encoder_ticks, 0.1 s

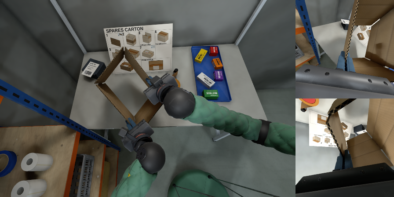R joints 21 12 -42 125 -19 -89 30, 701 5 354, 86 -2 -51, -8 98 -18, 3. L joints 18 43 -51 134 -9 -80 -106, 624 159 265, 84 1 -55, 11 -98 15, 3. Torso joints 915. Base. Camera 414 157 845, 40 -19 -90, -52 -85 -6
2281,2180,1569,3469,1834,1034,2385,3,2251,2535,1473,3573,1941,1137,845,3,915,0,0,2048

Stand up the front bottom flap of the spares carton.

2289,2147,1606,3455,1867,1002,2404,1,2296,2549,1468,3582,2031,1125,781,0,915,0,0,2048
